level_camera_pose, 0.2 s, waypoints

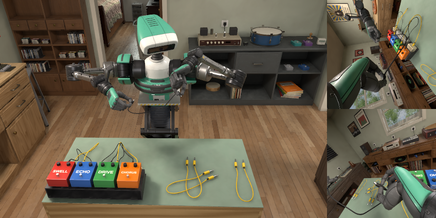R -168 655 1098, 88 47 -4, -4 0 -100, 0, tips 19 35 106, 20 55 108, 7 45 62, -10 43 56, -22 41 51. L 59 595 1101, 11 57 -81, 99 0 13, 0, tips 16 -36 124, 16 -57 126, 7 -45 63, -10 -43 56, -22 -42 51. Base. Camera 992, -2 53 85, 100 3 0
R458664525588547496496500400000t500500500i500500500m500500500r500500500l500500500 L515649525511557419599500513000t500500500i500500500m500500500r500500500l500500500 B500500500

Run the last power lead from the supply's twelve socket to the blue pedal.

R458663524589546496496500400000t500506498i500493496m500499501l501500500 Lt501494498i501506498m500501502r500500501l501501501
